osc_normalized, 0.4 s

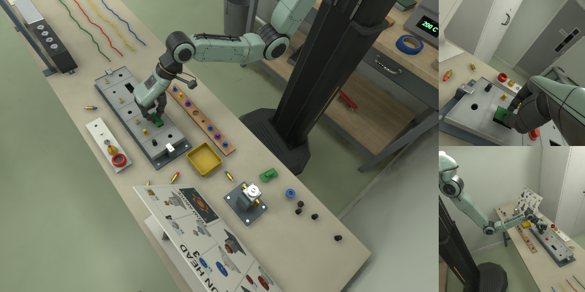R 700 18 87, 5 1 -100, 100 8 5, 0, tips 20 45 149, 23 70 150, 8 54 76, -13 52 68. Camera 744 554 799, -24 -41 -88, -90 44 4

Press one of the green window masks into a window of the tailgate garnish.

[-0.007, -0.007, -0.014, -0.019, -0.002, -0.014, 1.00, 0.000, 0.000, 0.000, 0.000, 0.000, 0.000, 0.000, 0.000, 0.000, 0.000, 0.000, 0.000]
